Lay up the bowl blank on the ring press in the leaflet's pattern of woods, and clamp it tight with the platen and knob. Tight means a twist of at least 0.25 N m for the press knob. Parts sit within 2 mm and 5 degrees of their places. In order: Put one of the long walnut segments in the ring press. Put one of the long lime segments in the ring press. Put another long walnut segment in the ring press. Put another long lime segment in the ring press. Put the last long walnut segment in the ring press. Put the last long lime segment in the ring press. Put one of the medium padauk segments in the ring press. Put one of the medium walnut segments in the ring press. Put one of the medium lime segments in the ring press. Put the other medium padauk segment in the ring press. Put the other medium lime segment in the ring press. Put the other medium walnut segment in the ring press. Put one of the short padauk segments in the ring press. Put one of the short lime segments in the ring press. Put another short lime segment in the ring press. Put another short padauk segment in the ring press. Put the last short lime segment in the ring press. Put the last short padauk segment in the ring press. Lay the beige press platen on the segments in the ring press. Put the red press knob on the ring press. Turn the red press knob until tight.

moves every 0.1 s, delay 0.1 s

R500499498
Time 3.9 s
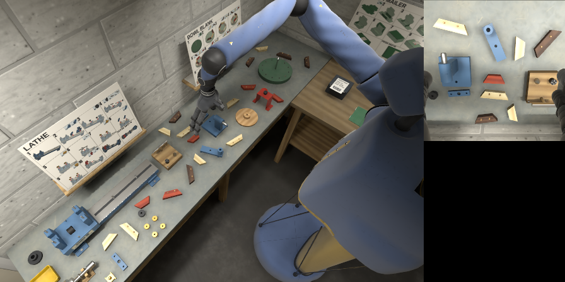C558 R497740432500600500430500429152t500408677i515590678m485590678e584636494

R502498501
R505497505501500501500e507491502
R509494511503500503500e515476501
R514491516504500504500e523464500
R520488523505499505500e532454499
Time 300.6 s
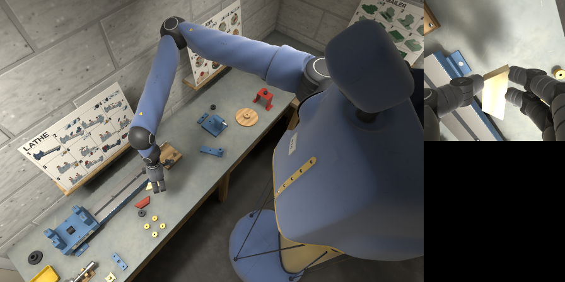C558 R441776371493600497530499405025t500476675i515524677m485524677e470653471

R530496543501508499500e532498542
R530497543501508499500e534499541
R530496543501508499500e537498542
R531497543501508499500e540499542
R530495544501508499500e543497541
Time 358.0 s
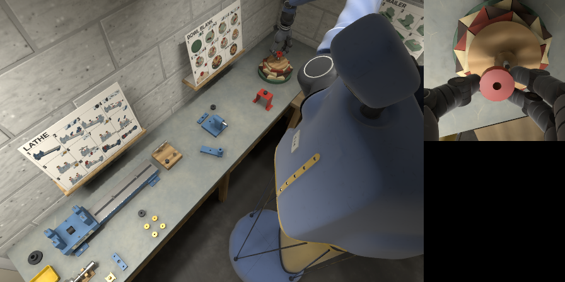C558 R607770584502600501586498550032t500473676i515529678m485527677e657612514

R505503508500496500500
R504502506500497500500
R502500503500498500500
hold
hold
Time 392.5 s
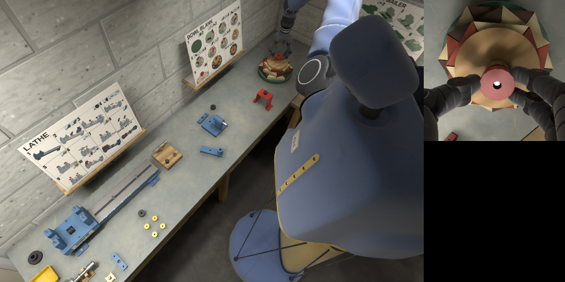C558 R608778588499600500598500482033t500473676i515528678m485529678e633602521

R500498501500548500500e515520501
R500498501500548500500e514520501
R500498500500548500500e514520501
R500498500500549500500e513521500
R501498500500548500500e512521500
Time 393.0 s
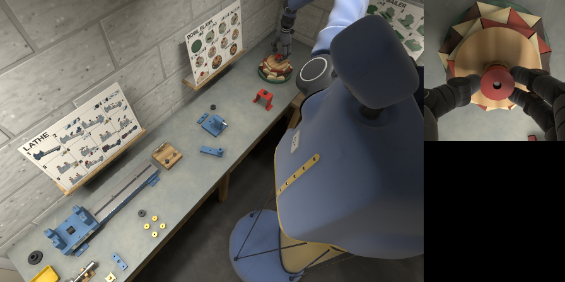C558 R609778589499600500537500407033t500473676i515528678m485529678e646610519

R501498500500547499500e513522500
R501499500500547499500
R501498499500548500500
R501498499500549500500e512523499
R502498499500547500500e512524499
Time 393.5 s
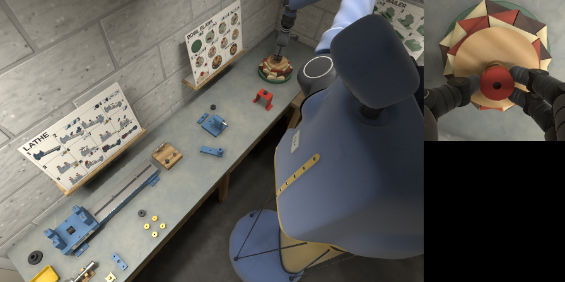C558 R609778589500600500457500410033t500473675i515528678m485529678e653617517

R501498498500538500500e507519500
R501498498500529500500e503515501
R500498499500516500500e499511503
hold
hold
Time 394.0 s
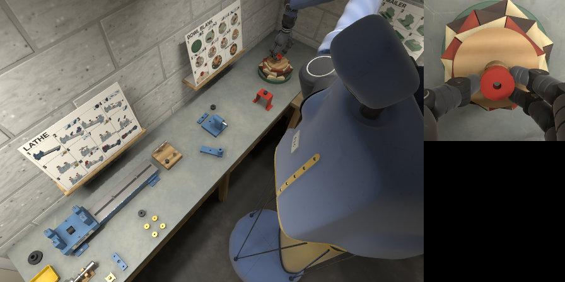C558 R610778588500600500412500453033t500473675i515528678m485529678e660624515

hold
hold
R500498499500510500500
R501498498500522500500
R501498498500533500500
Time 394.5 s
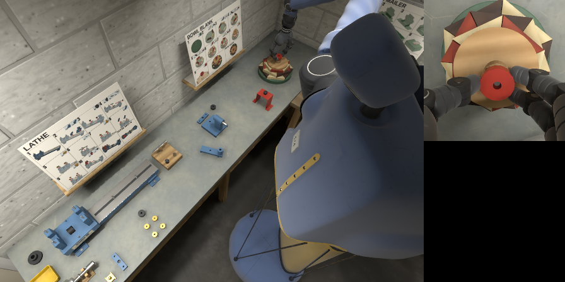C558 R610778588500600500406500467033t500473675i515528678m485529678e661626514

R501498498500540500500e507522499
R501498497500544499500e508525498
R501498497500545499500
R500498497500544500500
R500498497500544500500
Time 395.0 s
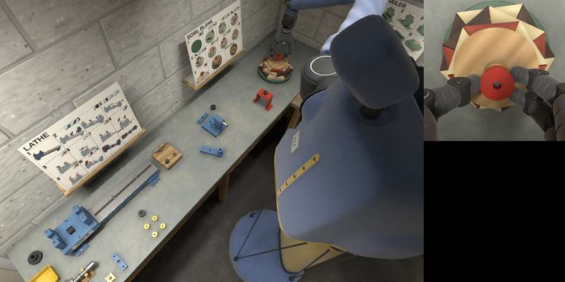C558 R610778587500600500411500546033t500473675i515528678m485529678e668636511

R500498497500544500500e504523499
R500498497500544500500e504526498
R499498497500544500500e502524500
R499498497499545500500e500523501
R499499497499544500500e498521502
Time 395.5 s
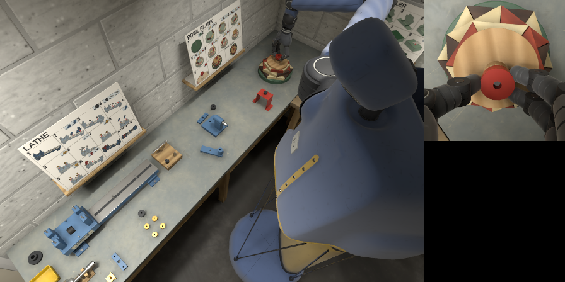C558 R609778587500600500475500597033t500473675i515528678m485529678e673647508

R498498497500542499500e499523500
R498498498500535499500e497518501
R499498498500527500500
R499499498500515500500
hold
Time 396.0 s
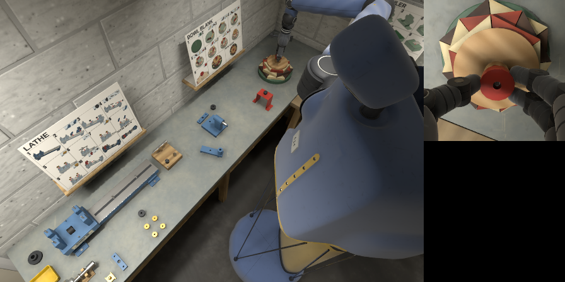C558 R609778587500600500531500595033t500473675i515528678m485529678e674654507

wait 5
Rt500509497i500491497m500491497
Rt500503499i500497499m500497499
Rt500499500i500501500m500501500
Rt500498500i500502500m500502500
Rt500497500i500503500m500503500
Rt500496500i500504500m500504500
Rt500491501i500509500m500508500
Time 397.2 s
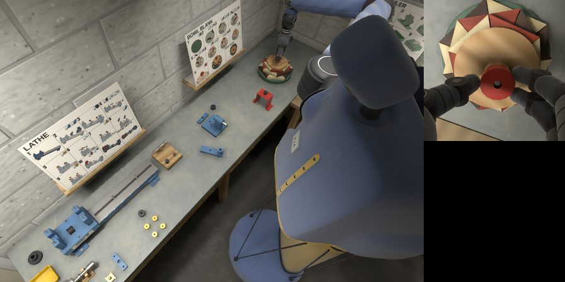C558 R609778587500600500532500595041t500469676i515532678m485533678e674654507

Rt500492501m500506500
Rt500494501i500504500
Rt500497500
R499498499500498500500
R499498499500488500500
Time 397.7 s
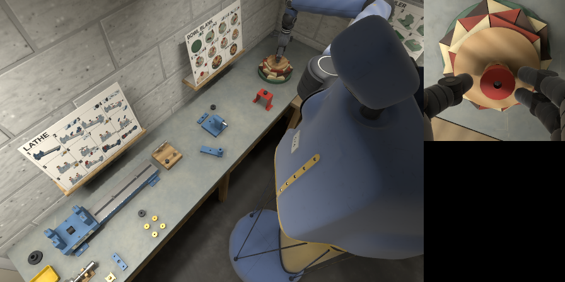C558 R609778587500600500532500595055t500461677i515539678m485538678e674654507

R500498499500475500500
R500498498500462500500e491487508
R500498499500453500500e490485508
R501499500500450500500e489482509
R501499500500450500500e487481509
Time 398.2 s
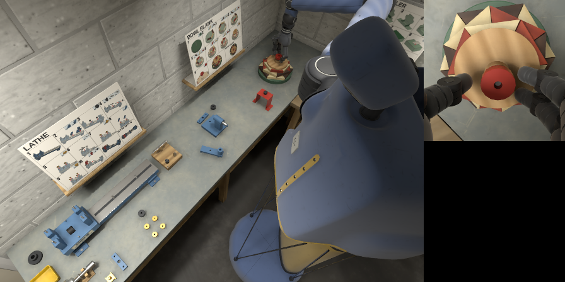C558 R610778587500600500460500592056t500460676i515539678m485538678e672645509

R500498500500450500500e485480510
R500499500500450500500e484482510
R500498501500450500500e483480510
R500499501500450500500e482482510
R499498501500449500500e482483510
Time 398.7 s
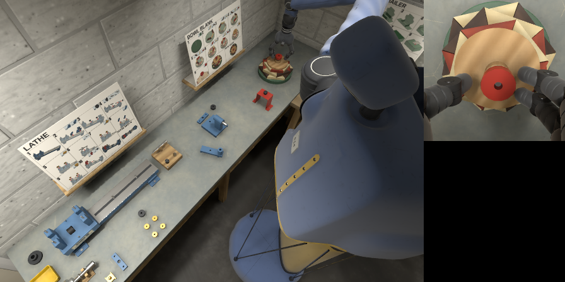C558 R610778588501600500402501520056t500460676i515539678m485538678e666633512

R498498501500449501500
R498498501500449501500
R499499500501448500500e479484510
R498498500501447500500e479485509
R497498500501447500500e477486510
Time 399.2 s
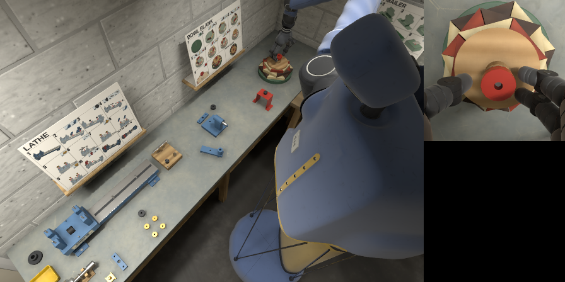C558 R610778589500600500430500429056t500460676i515539678m485538678e657621516

R497498499500446500500e476487510
R498498498500447500500e476487509
R498499498500447500500e476488509
R497498498500448501500e476489508
R498498498500448501500e475490508
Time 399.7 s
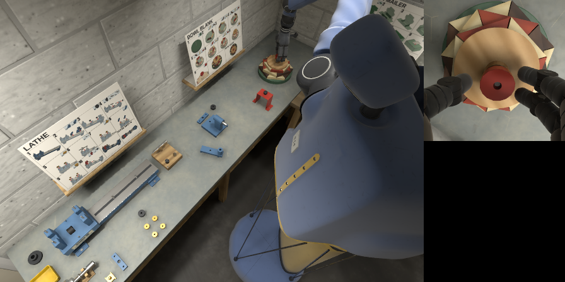C558 R609778589500600500514500401056t500460676i515539678m485538678e648613519

R499499497500447500500e475491508
R499498498501447500500e476491508
R499499497500447501500e476492507
R499498496500448501500e476494507
R500498497500447500500e476495507
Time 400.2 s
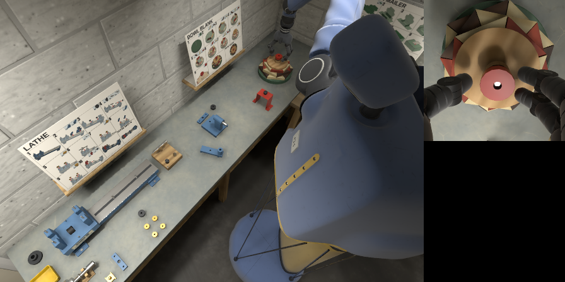C558 R608778588500600499591500459056t500460676i515539678m485538678e636605521

R501498497501447500500e475496507
R500499497500448501500e475497507
R501499497500452500500e478500506
R501498498500462500500
R501498498500475501500
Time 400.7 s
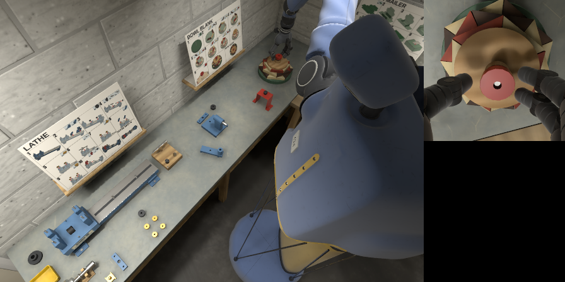C558 R608778587500600500583500556056t500460676i515539678m485538678e623598523

R501498499500490501500
R500499499500498500500
hold
Rt500508500i500491500m500492500
Rt500512500i500488500m500488500
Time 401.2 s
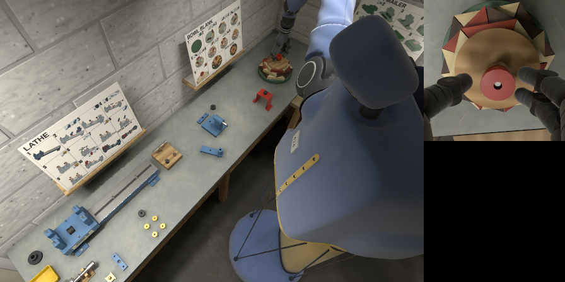C558 R608778587500600499577500564052t500462676i515537678m485537678e622598523

Rt500507500i500493500m500493500
Rt500504499i500496499m500496499
R500498498t500507498i500493498m500494498
Rt500513496i500489497m500490497
Rt500512496i500489497m500490497
Rt500513496i500487496m500488497
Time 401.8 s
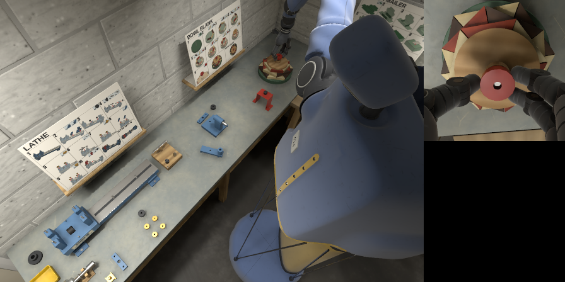C558 R608778587500600499577500563033t500473675i515529678m485528677e622598523

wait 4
R500498499500512500500
R499498499500525500500
R499498499500537500500t500510497i500489497m500491498e515514501
R499498500500546500500t500512496i500488497m500489497e519516501
R499498500500550500500t500513496i500487497e518517501
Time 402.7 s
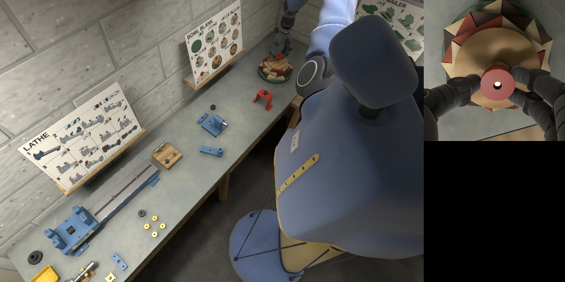C558 R608778587500600499597500525033t500473675i515529678m485528678e629600522

R500498500500550500500e517518500
R499498501500550500500e517519500
R500498501500550499500e516519501
R500498501500551499500e515520501
R500498500500549500500e515520500
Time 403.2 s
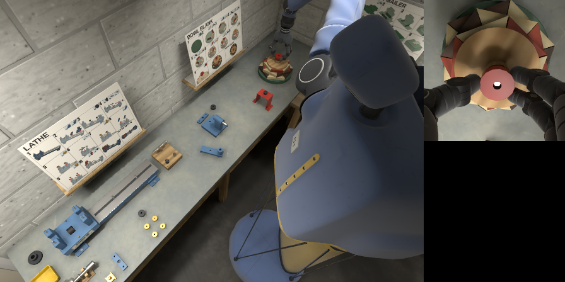C558 R608778588500600499577500436033t500473676i515529678m485528678e640607520

R501498500500541500500e512518500
R501498500500530499500
R500498500500517499500
hold
Rt500511497i500489497m500490498
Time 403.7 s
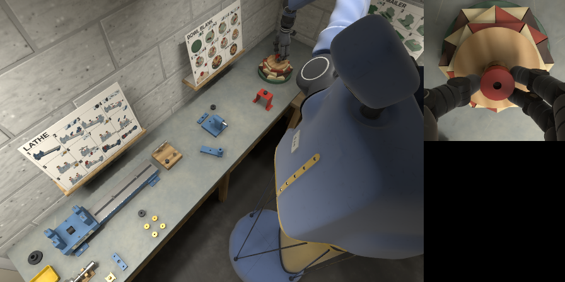C558 R609778589500600500529500404033t500473676i515529678m485527678e645611519

Rt500513496i500487496m500489497
hold
hold
R500498499501512500500
R501498499501525500500
R501498500500537500500e510518500
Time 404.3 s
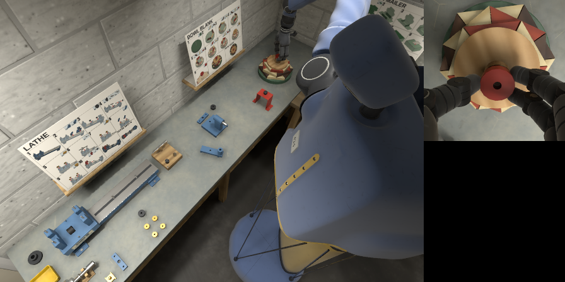C558 R609778589500600500517500402033t500473676i515529678m485527678e646611519

R502498500500545500500e513522499
R502498499500549500500e514523499
R502498499500551500500e513523499
R502498499500551500500e512523499
R501498498500550500500e511524498
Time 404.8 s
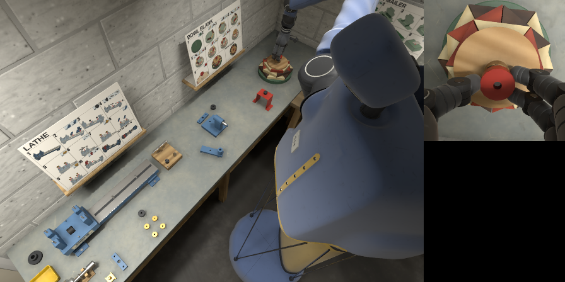C558 R610778589500600500435500424033t500473676i515529678m485528678e656619516

R501498498500550500500e509524499
R501498498500548500500e508524499
R501498498500541500500e505521500
R501498498500530499500e502517501
R500498499500517500500
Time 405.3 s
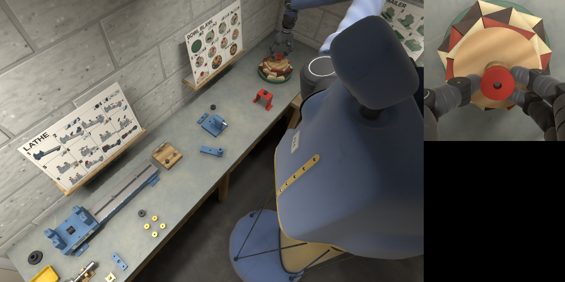C558 R610778588500600501400500503033t500473676i515529678m485528678e665631513

R500498499
hold
hold
R500498499500508499500
R500498498500516499500
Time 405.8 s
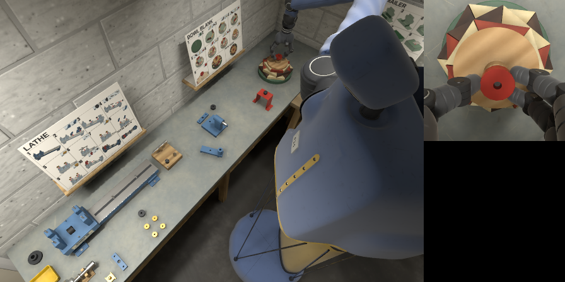C558 R610778588500600500400500509033t500473676i515528678m485528678e666632512

R501498498500519500500
R501498498500520500500
R501498498500520500500
R500498498500520500500
R500498499500520500500e499515502
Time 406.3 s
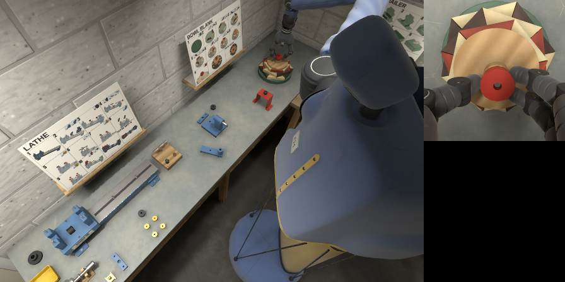C558 R610778587500600500411500546032t500473676i515527678m485529678e668636511

R501498500500519500500i500490497m500486496e499514502
R502498500500512500500e497508503
Re494505504
Ri500493498
hold
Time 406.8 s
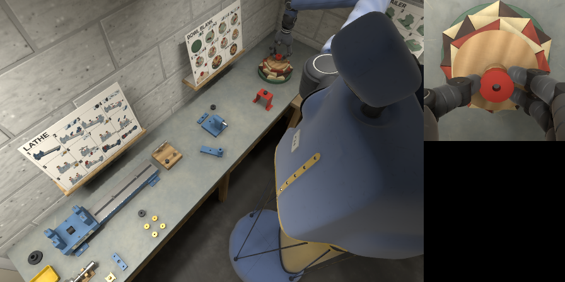C558 R609778587500600500420500560031t500473676i515525677m485530678e669639511

Rt500515495i500490497m500483495
Rt500522491i500485495m500477493
R503498500500502500500t500523490i500484494m500476492
R503498500500506499500
R503498500500510499500
R502498500500513500500
R503498500500513500500
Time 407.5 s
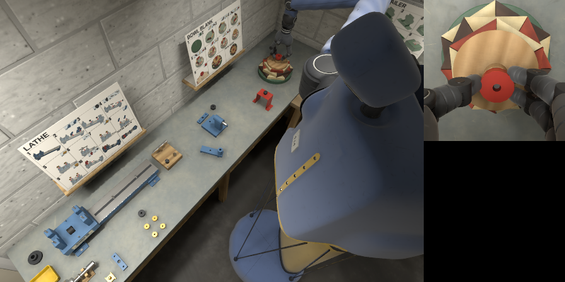C558 R609778587500600500428500569030t500474675i515525677m485530678e670640510

R503498500500513499500
R503498499500512499500
R503498500500508499500
R503498500
hold
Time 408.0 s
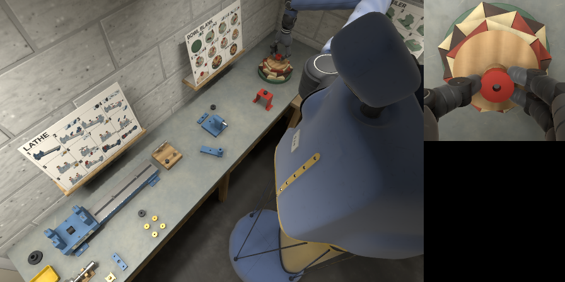C558 R609778587500600500438500579030t500474675i515525677m485530678e670641510

hold
Rt500512496i500492498m500487497
Rt500499500i500499500m500499500
Rt500499500i500501500m500501500
Rt500498500i500503500m500502500
Rt500497500i500503500m500503500
Rt500491501i500508500m500507500
Rt500486501i500515500m500511500
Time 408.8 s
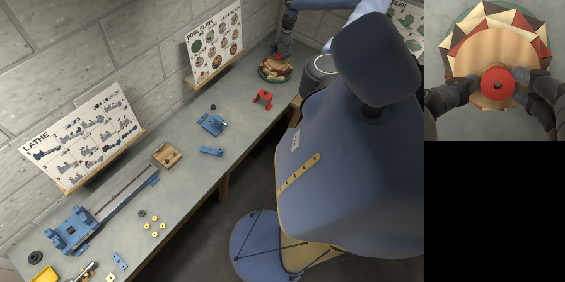C558 R610778587500600500439500579042t500469676i515532678m485535678e670641510

Rt500488501i500515500
Rt500492500i500509500m500505500
R498498498i500502500
Ri500498500
hold
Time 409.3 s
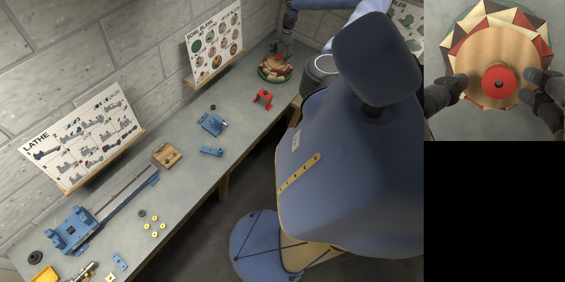C558 R610778587500600500439501580065t500456676i515545678m485543678e670641510

R499496499t500497500i500501500m500503500
R499492499i500502500
R499488498t500493500i500506500m500507500
R499485498
R500482498t500493500i500507500m500507500e500499500
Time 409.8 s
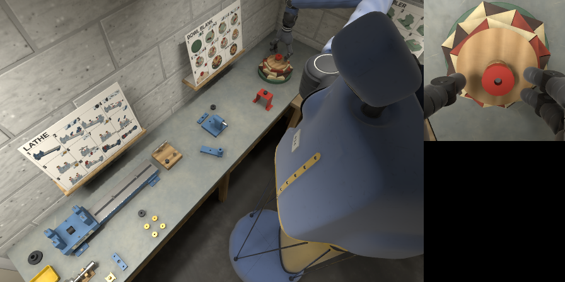C558 R610774587500600500439500579076t500450676i515548678m485549678e671639509

R499479497t500493500i500507500m500507500
R498474494500500500500t500493500i500507500m500507500
R496468491t500489500i500512500m500511500
R495463485t500494500i500507500m500507500
R492460479t500489500i500512500m500512500e508490493
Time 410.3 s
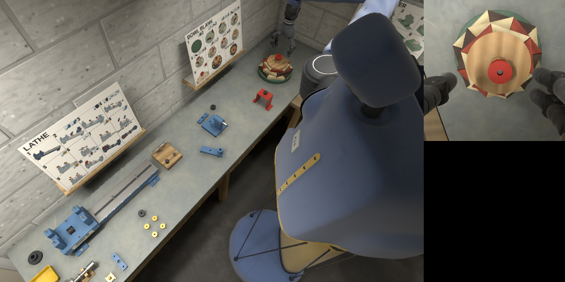C558 R609759583500600500439500579101t500437677i515561678m485561679e676633505

R490461474t500495500i500506500m500506500e506483493
R489467473t500488500i500512500m500512500e500468495
R489474473t500496500i500504500m500504500e494461497
R491480477t500488500i500510500m500510500e492465498
R492486481t500496500i500504500m500504500e493476499
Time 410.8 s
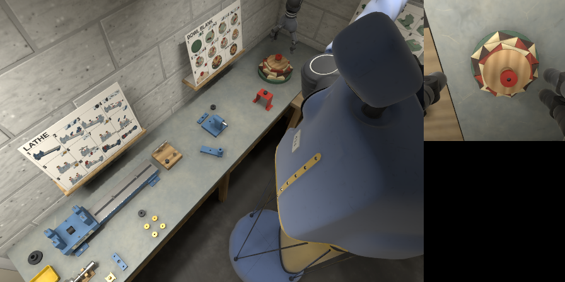C558 R604742570501600501439500579125t500425677i515573679m485573679e679616500

R494491487t500492499i500507499m500507499e496490501
R496496492t500496500
R498498497
Ri500502500m500502500
hold
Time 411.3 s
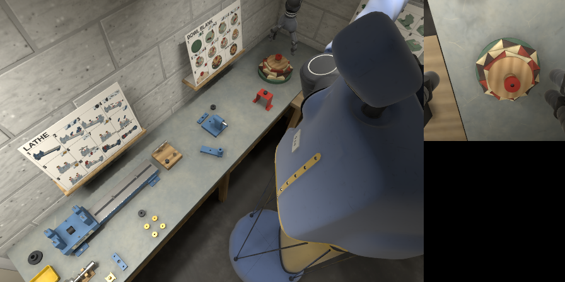C558 R603740566500600500439500579140t500418677i515580678m485580678e679613499

hold
hold
hold
R498498498
hold
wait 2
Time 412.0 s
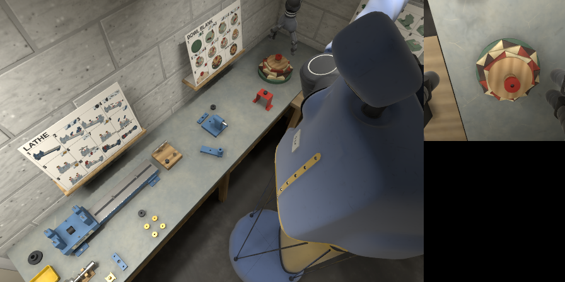C558 R603740566500600500439500579141t500417677i515581678m485581678e679613499

hold
hold
hold
hold
hold
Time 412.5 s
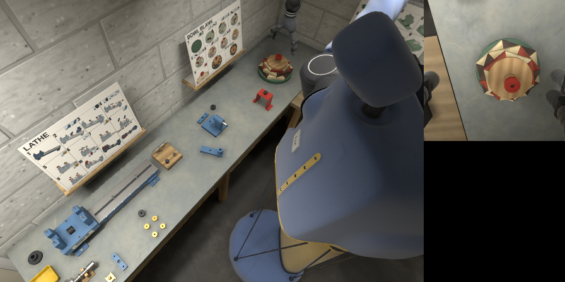C558 R603740566500600500439500579141t500417677i515581678m485581678e679613499

hold
hold
hold
hold
hold
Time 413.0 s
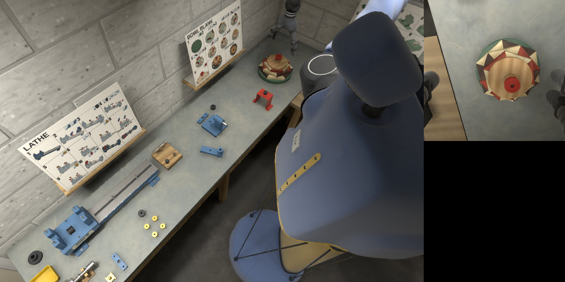C558 R603740566500600500439500579141t500417677i515581678m485581678e679613499

done
